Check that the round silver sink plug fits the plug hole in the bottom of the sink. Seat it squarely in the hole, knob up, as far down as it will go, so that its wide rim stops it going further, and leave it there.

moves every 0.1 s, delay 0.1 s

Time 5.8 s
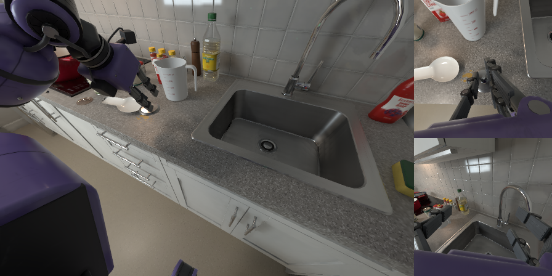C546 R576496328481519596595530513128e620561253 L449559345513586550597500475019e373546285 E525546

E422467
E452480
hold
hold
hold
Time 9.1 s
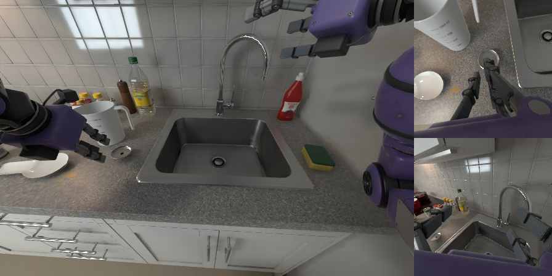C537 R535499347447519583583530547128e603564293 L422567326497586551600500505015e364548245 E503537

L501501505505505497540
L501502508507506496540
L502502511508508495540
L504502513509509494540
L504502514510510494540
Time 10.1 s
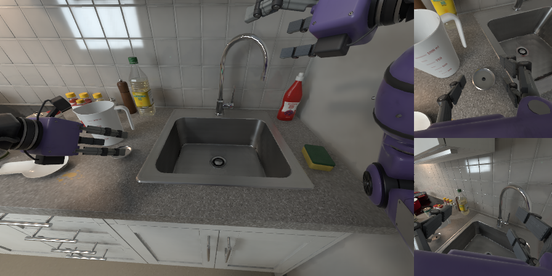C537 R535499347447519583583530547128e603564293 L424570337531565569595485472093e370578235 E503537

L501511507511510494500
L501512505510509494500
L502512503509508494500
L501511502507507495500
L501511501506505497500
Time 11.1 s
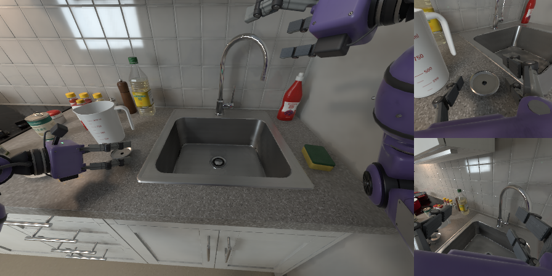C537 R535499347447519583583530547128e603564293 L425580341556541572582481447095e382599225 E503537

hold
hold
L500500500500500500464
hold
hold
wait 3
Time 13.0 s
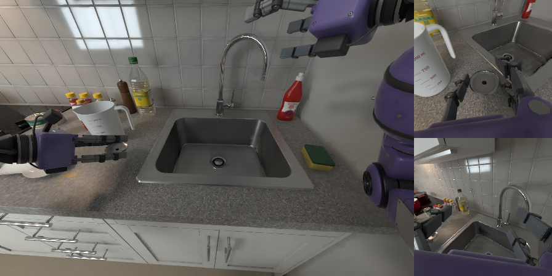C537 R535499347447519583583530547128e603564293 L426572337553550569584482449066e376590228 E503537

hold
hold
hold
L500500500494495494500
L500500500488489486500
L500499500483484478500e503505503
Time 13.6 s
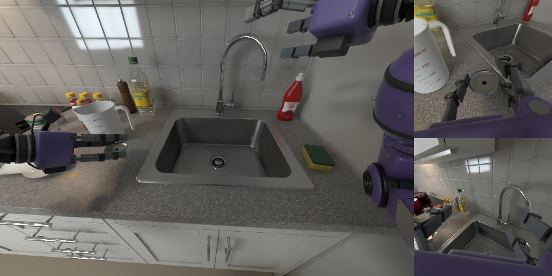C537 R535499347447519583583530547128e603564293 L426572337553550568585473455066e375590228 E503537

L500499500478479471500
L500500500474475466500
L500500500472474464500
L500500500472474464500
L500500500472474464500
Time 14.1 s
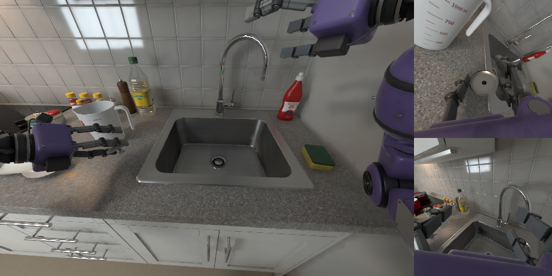C537 R535499347447519583583530547128e603564293 L426572337553550568557419515066e377592229 E503537

L500500500471473464500e504505504
L500500500471473464500
L501500500472473464500
L501500500472474464500
L500500500473476466500
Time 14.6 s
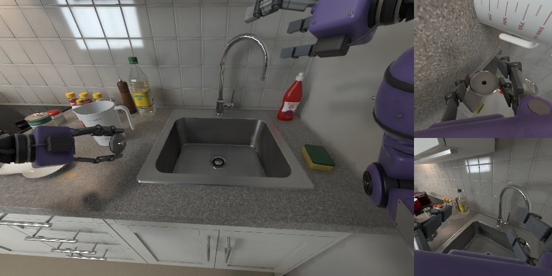C537 R535499347447519583583530547128e603564293 L426572337553550569475432569066e379594231 E503537

L500500500476478469500
L500500500481482476500
L500500500487487483500
L500503500493493491500
L500507500
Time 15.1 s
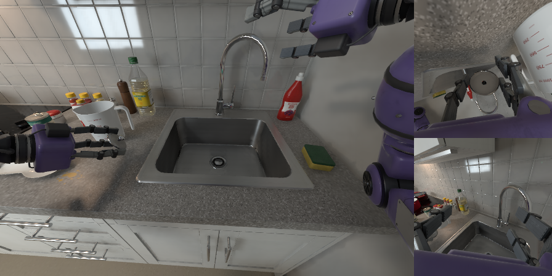C537 R535499347447519583583530547128e603564293 L426572337553550569430480568066e380596232 E503537

L500512500
L500515500
L500515500e508510494
L500512500
L500507500
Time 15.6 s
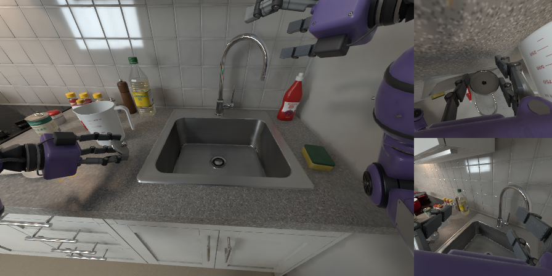C537 R535499347447519583583530547128e603564293 L426578337553550569429482568066e383600229 E503537

L500504500
hold
hold
hold
L500500499500500499526
hold
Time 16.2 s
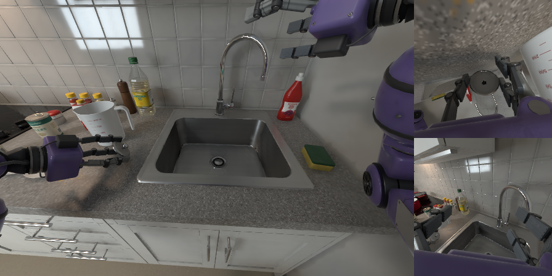C537 R535499347447519583583530547128e603564293 L426581337553550569429482568066e384601228 E503537

L500500500
hold
hold
hold
hold
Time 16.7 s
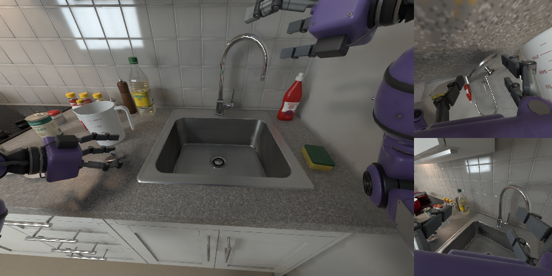C537 R535499347447519583583530547128e603564293 L426581337553550569429482568092e384601228 E503537

hold
L500497500
L500492500
L499486499
L498478498
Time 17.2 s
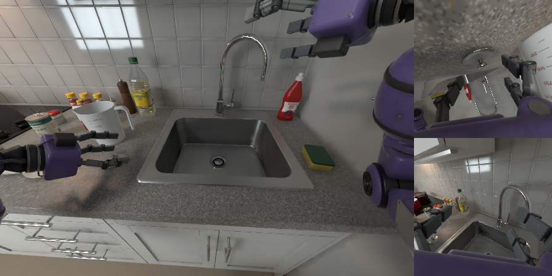C537 R535499347447519583583530547128e603564293 L426578337553550569429482568092e383600229 E503537

L497474497
L497474495
L497480495
L498488497
L498495499
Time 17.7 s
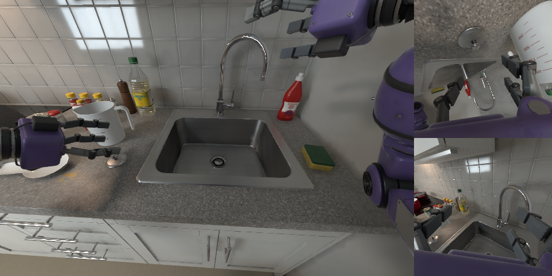C537 R535499347447519583583530547128e603564293 L424566335553550569429482568092e378594232 E503537

L499499500
L500500500
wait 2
L500500500506506508500
L500500500513512517500
L500500500519518525500
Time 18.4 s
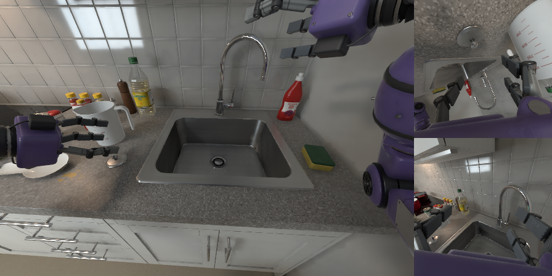C537 R535499347447519583583530547128e603564293 L424565335553550568433476570092e378593233 E503537

L500500500524523531500
L500500500527525535500e500500500
L500500500529526536500
L500500500529527536500
L500500500528527536500
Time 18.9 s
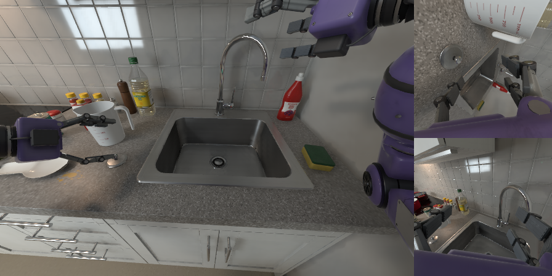C537 R535499347447519583583530547128e603564293 L424565335553550569496421561092e377592232 E503537

L500500500528526537500
L500500500529526537500
L500500500529527536500e500501500
L499500500528527536468
L499500500526525534500
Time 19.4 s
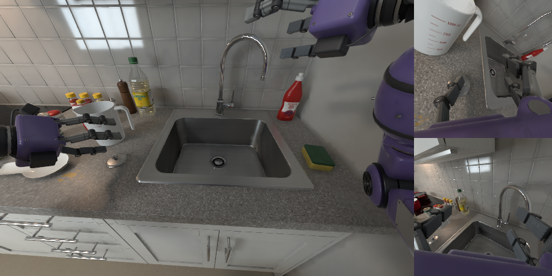C537 R535499347447519583583530547128e603564293 L424565335553550569566425504092e376591231 E503537

L500501500523522531500
R500500500 L500502501510513524500
L500503503496502517500
L499506505490497514500
L498508505489496513500
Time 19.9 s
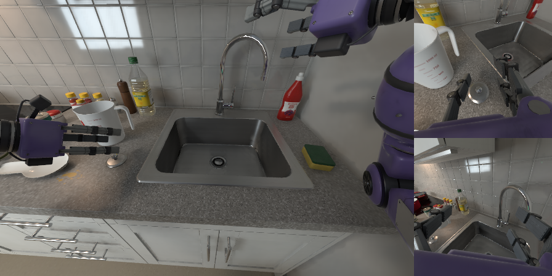C537 R535499347447519583583530547128e603564293 L424566335549556567587477456060e372583233 E503537

L498510505489496513500
L498510504490496513500
L499509503491496512500
L499507502492497511500
L499504501493498508500
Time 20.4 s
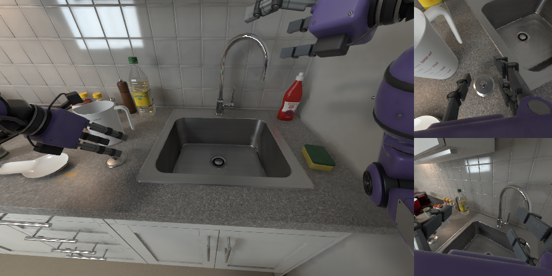C537 R535499347447519583583530547128e603564293 L423571338525580555594494467060e366562243 E503537

L499502501495498505500
L499501500498499503500
hold
hold
hold
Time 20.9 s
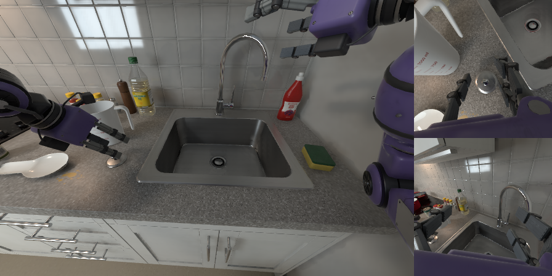C537 R535499347447519583583530547128e603564293 L423572338515586549595500470060e365552247 E503537

L499502498
L498504496500500500490
L498508496
L498513497500500500478
L499513499
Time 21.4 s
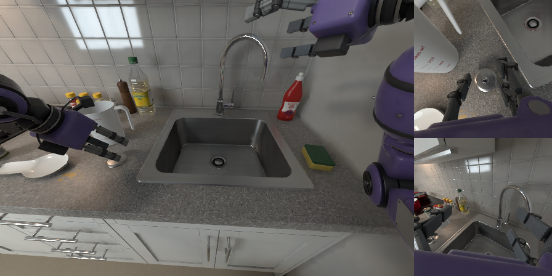C537 R535499347447519583583530547128e603564293 L422574337515586549595500470059e365554245 E503537

L500511500500500500486
L500507500
L500503500
hold
L500502500500500500482
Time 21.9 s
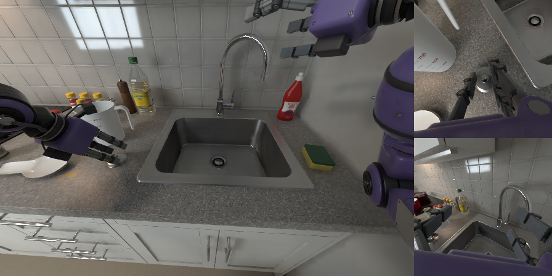C537 R535499347447519583583530547128e603564293 L422579337515586549595500470032e365557244 E503537

hold
hold
hold
hold
L500496500
L500489500e501496505
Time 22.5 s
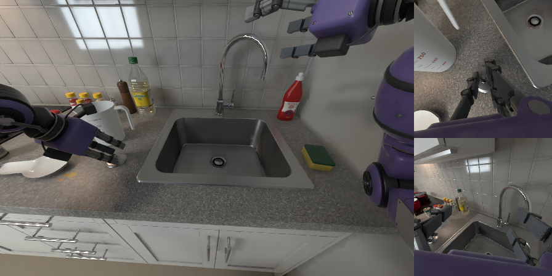C537 R535499347447519583583530547128e603564293 L422579336516586549595500470019e365558244 E503537

L503479502
L505474503
L508476503
L509482504
L507489503
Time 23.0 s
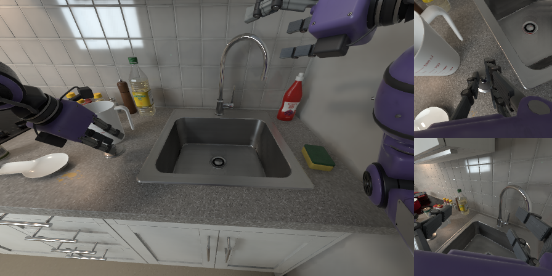C537 R535499347447519583583530547128e603564293 L425568338515586549595501470019e365551248 E503537

L504495502
L502499501
hold
hold
hold
L507499503
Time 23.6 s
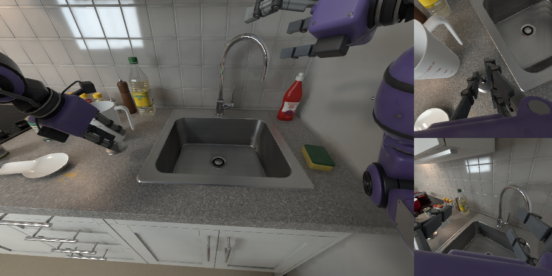C537 R535499347447519583583530547128e603564293 L426566338515586549595500470019e365547250 E503537

L516498507501499500500
L526497511502499499500
L533497513502500499500e507479521
L535497515503500499500e512499532
L539498517503500498500e518520542
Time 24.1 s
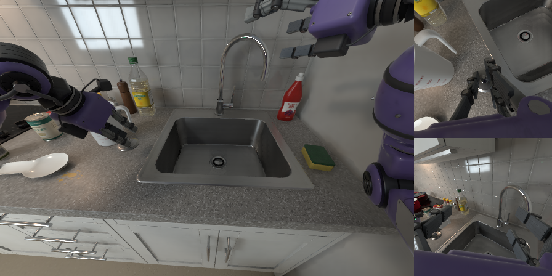C537 R535499347447519583583530547128e603564293 L435565342515585551596501471019e368537257 E503537

L543501519503499498500e525525548
L546503520e532524551
L547505519502499500500
L547510519501499500500
L545515518499499500500
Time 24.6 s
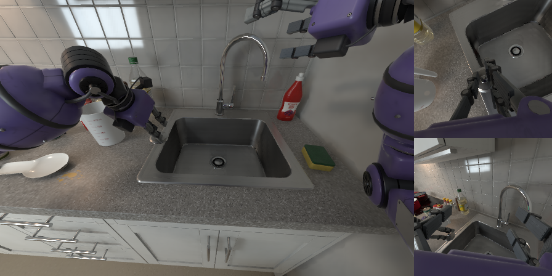C537 R535499347447519583583530547128e603564293 L460566353515582555596501473019e382549283 E503537

L542522517498499500500
L539528516498499500500
L534533514498500500500
L528537511498500500500
L521537508498500500500
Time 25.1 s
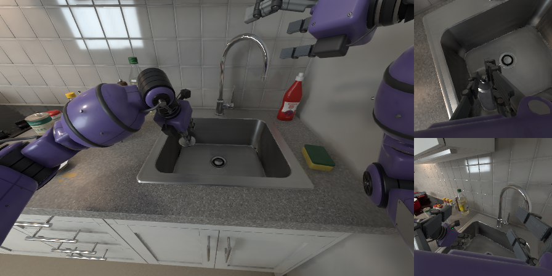C537 R535499347447519583583530547128e603564293 L481578362513584552597500474019e403559300 E503537

L514534506
L508526504
L504519502
L502511501
L501505500
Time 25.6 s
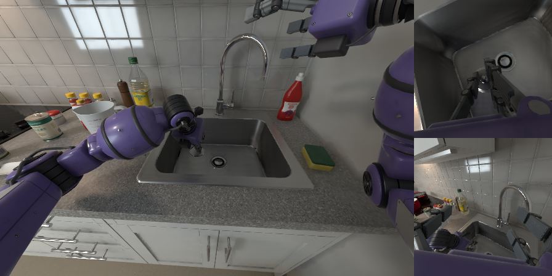C537 R535499347447519583583530547128e603564293 L491595366513586550597500474019e409568302 E503537

hold
hold
hold
Le499495501
Le495485503
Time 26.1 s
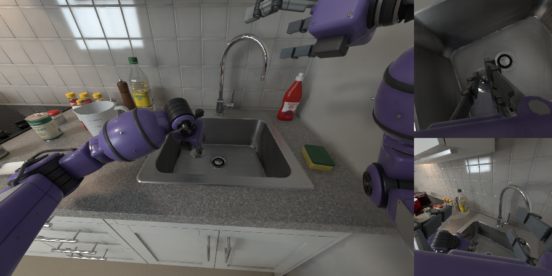C537 R535499347447519583583530547128e603564293 L491597366513586550597500474019e410568302 E503537

Le493476504
Le492471504
Le493472503
L499500499499500500500
Le499493501
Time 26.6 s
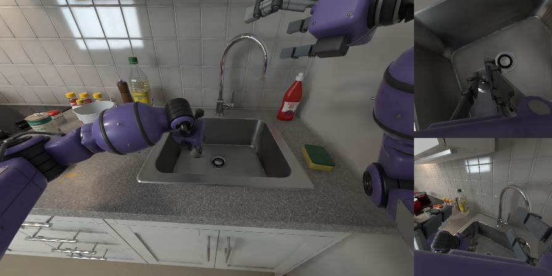C537 R535499347447519583583530547128e603564293 L491597366513586550597500475019e406556303 E503537

hold
hold
L501500501
L508504503
L516508506
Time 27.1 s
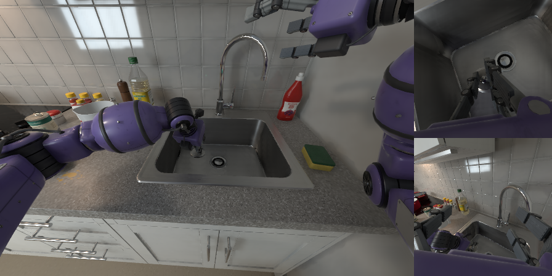C537 R535499347447519583583530547128e603564293 L491597366513586550597500474019e406554304 E503537

L526514510
L533518512
L536521512
L534522512
L529525510
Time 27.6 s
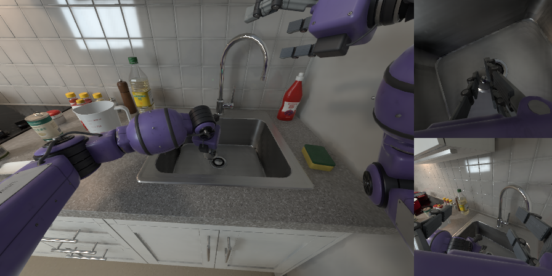C537 R535499347447519583583530547128e603564293 L508606372513586549597500474019e420561310 E503537

L522527508
L513526505
L506524502
L502518500
L501512499
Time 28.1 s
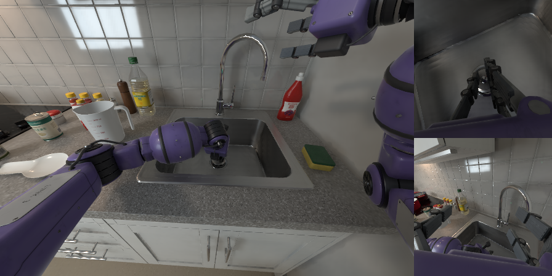C537 R535499347447519583583530547128e603564293 L516619376513586549597500474019e431568311 E503537

L500507500
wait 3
L500502500500500500515
L500501500500500500511
L500500500
hold
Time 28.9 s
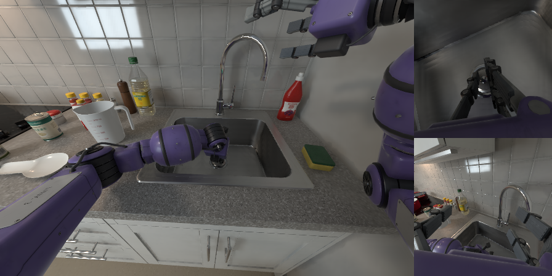C537 R535499347447519583583530547128e603564293 L516621376513586550597500474019e431570311 E503537

hold
hold
hold
L500500499500500500515
L500494499e501493503
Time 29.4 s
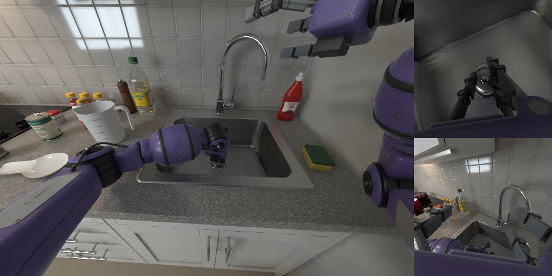C537 R535499347447519583583530547128e603564293 L516621376513586550597500474030e431570311 E503537

L500485500500500500537
L500472499
L499462497501500500540
L498454494502500500537
L497450490502500500539
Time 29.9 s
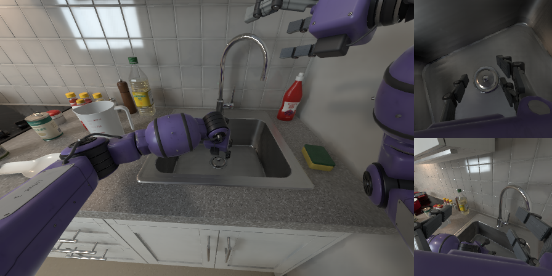C537 R535499347447519583583530547128e603564293 L516607374513585551597500474081e430564312 E503537

L496450487502499500500
L496451483502499499530
L494454480502500499500
L494459478502500500500
L495468480e494481501
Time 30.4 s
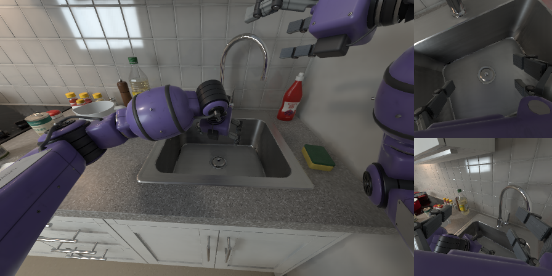C537 R535499347447519583583530547128e603564293 L513581365515582555597500475128e425552313 E503537

L496477484
L497487491
L499494495
L500498498
hold
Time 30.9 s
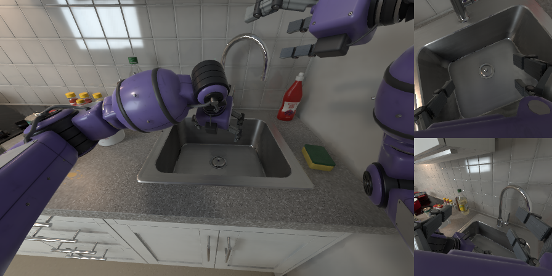C537 R535499347447519583583530547128e603564293 L512571359514582555597500475128e423546314 E503537

hold
hold
hold
hold
hold
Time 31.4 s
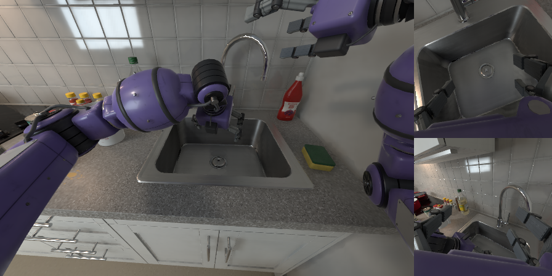C537 R535499347447519583583530547128e603564293 L512571359514582555597500475128e423545314 E503537

hold
hold
hold
hold
hold
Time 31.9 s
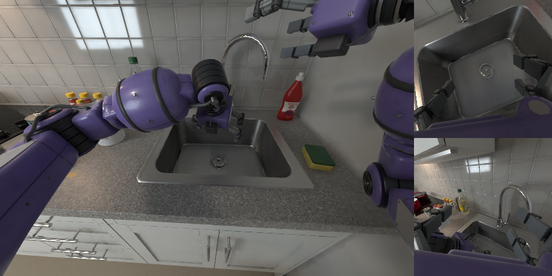C537 R535499347447519583583530547128e603564293 L512571359514582555597500475128e423545314 E503537

done
